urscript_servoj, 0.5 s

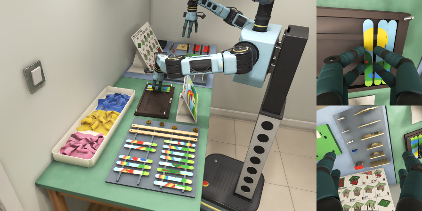R joints 90 48 -65 91 -89 115 134, 495 -254 321, 0 0 -100, 0 100 0, 112, tips 19 -66 131, 19 66 131, -19 66 131, -19 -66 131. L joints 78 22 -97 75 -102 65 -13, 559 62 45, 16 -12 -98, 35 -92 17, 13, tips 19 15 131, 19 -14 131, -19 -14 131, -19 15 131. Torso joints 711. Base. Camera -69 1231 798, 39 -74 -56, -88 -48 2
servoj([1.5761, 0.8343, -1.1340, 1.5919, -1.5579, 2.0105, 2.3323]) # right
rq_move(0) # right
set_thumb([0.019, -0.066, 0.131]) # right
set_index([0.019, 0.066, 0.131]) # right
set_middle([-0.019, 0.066, 0.131]) # right
set_ring([-0.019, -0.066, 0.131]) # right
servoj([1.3549, 0.3834, -1.6914, 1.3054, -1.7826, 1.1307, -0.2279]) # left
rq_move(225) # left
set_thumb([0.019, 0.015, 0.131]) # left
set_index([0.019, -0.014, 0.131]) # left
set_middle([-0.019, -0.014, 0.131]) # left
set_ring([-0.019, 0.015, 0.131]) # left
set_torso([0.711])
set_base([0.000, 0.000, 0.0000])

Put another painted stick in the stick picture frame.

servoj([1.2970, 0.4086, -1.6219, 1.2302, -1.6543, 1.0800, -0.4006]) # left
rq_move(221) # left
set_index([0.019, -0.016, 0.132]) # left
set_middle([-0.019, -0.016, 0.132]) # left
